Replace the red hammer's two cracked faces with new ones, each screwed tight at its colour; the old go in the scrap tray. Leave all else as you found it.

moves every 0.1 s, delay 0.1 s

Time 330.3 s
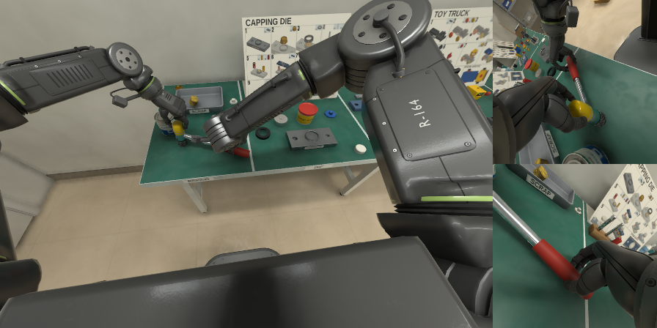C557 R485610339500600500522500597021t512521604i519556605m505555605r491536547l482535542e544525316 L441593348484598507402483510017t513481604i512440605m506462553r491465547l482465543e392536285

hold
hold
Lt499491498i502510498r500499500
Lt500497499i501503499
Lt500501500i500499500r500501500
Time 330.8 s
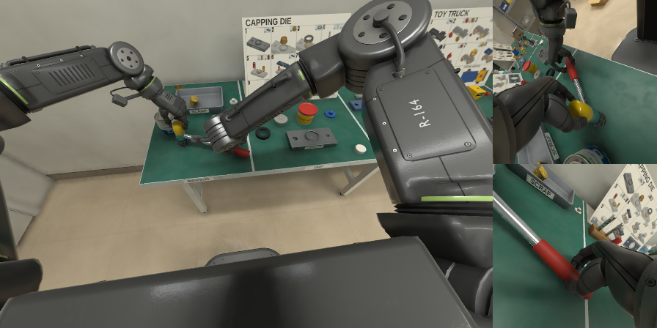C557 R485610339500600500522500597021t512521604i519556605m505555605r491536547l482535542e544525316 L441593348484598507402483512017t513481604i512441605m506462553r491465547l482465543e393537286

Lt500501500r500501500
Lt500502500i500498500
Lt500502500i500498500
Lt500505500i500495500m500500501r500500501l500501501
R501503499 Lt499504500m500501505
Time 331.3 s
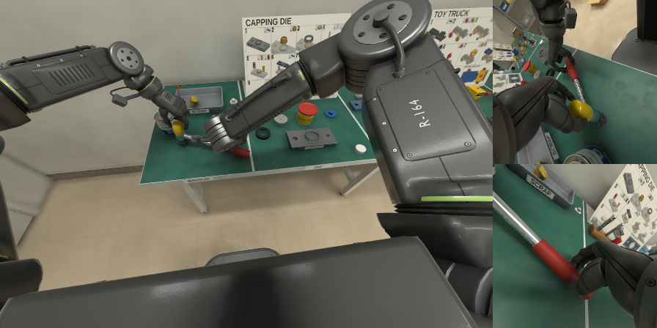C557 R485610339500600500522500597021t512521604i519555605m505555605r491536547l482535542e544525316 L441593348484598507402483512021t514484604i513438605m506462553r492465547l482465543e393537286

Lm500500505r500501505l500502504
Lm500500505r500501504
R501502499 L501500499500499500500m500500505
L501500499501493499500t500501500r500500502l501500504
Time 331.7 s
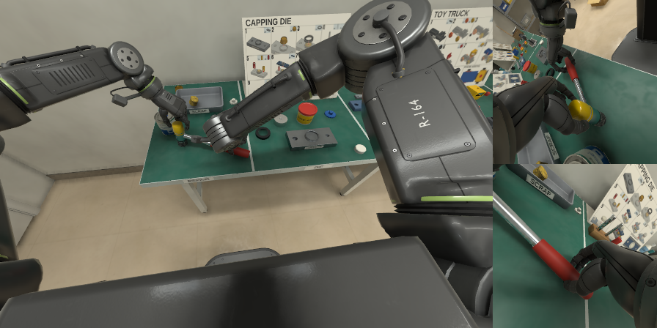C557 R485610339500600501522500597022t512521604i519555605m505555605r491536547l482535542e544525316 L441593348484598507402483512027t513487604i512434605m506463558r492466551l482467546e393537286

L501500499502485499500
L501499499504475498500r500500502e488492487
L501499499506466498500r500500502l500500501
L500499500508456497500
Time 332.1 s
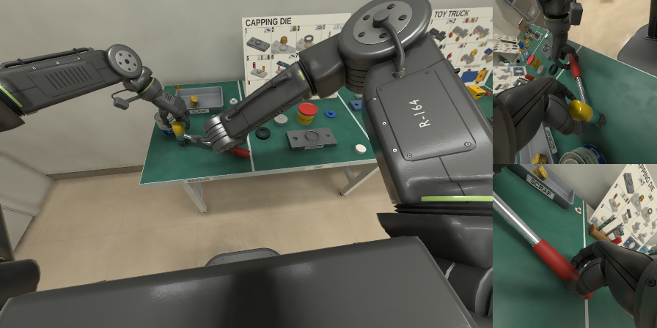C557 R485610339500600500522500597021t512521604i519555605m505555605r491536547l482535542e544525316 L441593348484598506401484499027t513488604i512434605m506463562r492466553l482467550e391536284

R501503499 L500499499509448497500
L501499499510443496500r500500501
L502499498510441495500e496478487
L503499498511440494500
